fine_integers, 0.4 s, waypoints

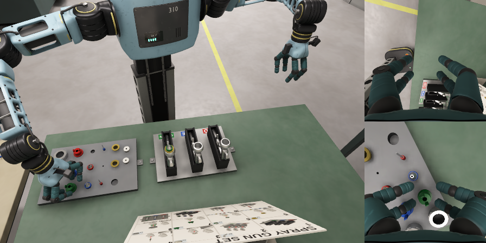R 426 -454 29, 20 23 -95, 75 -66 0, 34, tips 18 -26 110, 19 25 109, -19 25 110, -19 -25 110. L 380 399 216, 9 -1 -100, 99 -9 9, 49, tips 19 33 131, 19 -33 131, -19 -33 131, -19 33 131. Base. Camera 830 -237 715, -59 26 -77, 40 92 1
42624,-45356,2874,-27166,-12351,-4235,3450,1849,-2554,10998,1857,2516,10940,-1857,2528,10991,-1857,-2516,10968,38044,39935,21613,22698,20697,871,4923,1854,3276,13083,1857,-3267,13090,-1857,-3262,13082,-1857,3271,13120,0,0,0

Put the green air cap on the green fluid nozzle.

42507,-45289,317,-27163,-12349,-4228,3455,1850,-2557,10992,1857,2557,10931,-1857,2464,10928,-1857,-2546,10919,38045,39914,21619,22691,20692,854,4939,1854,3337,13088,1857,-3368,13095,-1857,-3344,13084,-1857,3284,13122,12,-4,3
